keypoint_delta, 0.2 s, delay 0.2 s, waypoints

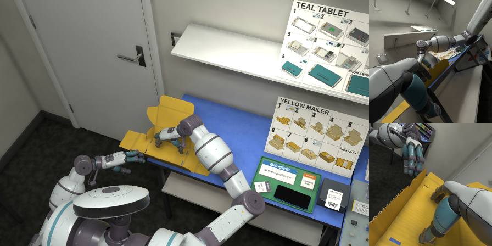R -176 1665 1132, -1 100 1, -92 -2 38, 105, tips 21 -5 153, 30 121 154, 6 120 154. L -351 1670 1036, 62 76 19, -73 65 -22, 85, tips 21 -5 153, 30 -110 155, 6 -111 155. Base. Camera 2487, -5 79 61, 100 6 0

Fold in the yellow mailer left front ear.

R499508500488498505516500493t502505502i500500500m500497501 L460503518475509492493518498i500500500m500500500 B500500500
